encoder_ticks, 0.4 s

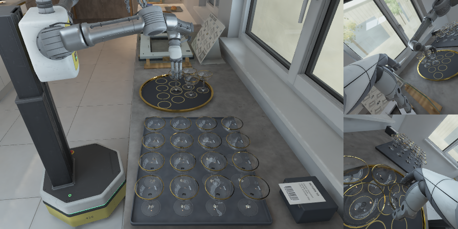R joints 98 25 -105 60 -80 103 -25, 645 -93 122, 0 0 -100, -28 -96 0, 76, tips 11 5 134, 25 95 135, 7 99 135, -11 97 131. L joints 10 95 20 127 110 -54 4, 517 348 384, 23 -21 -95, -71 63 -31, 104, tips 9 10 133, 25 -112 135, 6 -113 135, -11 -113 131. Torso joints 685. Base. Camera 227 -1237 704, 26 77 -58, 95 -32 0
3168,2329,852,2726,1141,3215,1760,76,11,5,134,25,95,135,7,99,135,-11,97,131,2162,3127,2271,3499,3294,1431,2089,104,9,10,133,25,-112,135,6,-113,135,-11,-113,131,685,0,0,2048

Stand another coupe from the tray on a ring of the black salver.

3162,2326,850,2723,1139,3211,1761,61,9,16,134,24,91,136,7,95,135,-10,95,131,2161,3127,2271,3499,3294,1431,2089,104,9,10,133,25,-112,135,7,-113,135,-11,-113,131,685,0,0,2048
